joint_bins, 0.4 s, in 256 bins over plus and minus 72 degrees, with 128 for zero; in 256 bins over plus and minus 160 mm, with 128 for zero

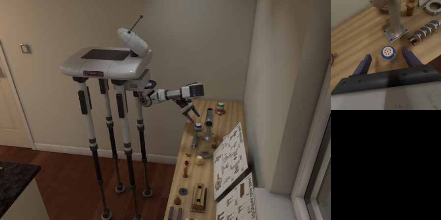R joints 13 109 -115 146 -121 104 156, 559 151 95, 69 -26 -67, -36 -93 -1, 85. Torso joints 663. Base. Camera 760 -1635 1235, -20 84 -51, 98 22 -3

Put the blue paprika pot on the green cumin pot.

128 127 126 127 126 128 128 195 128 128 128 128
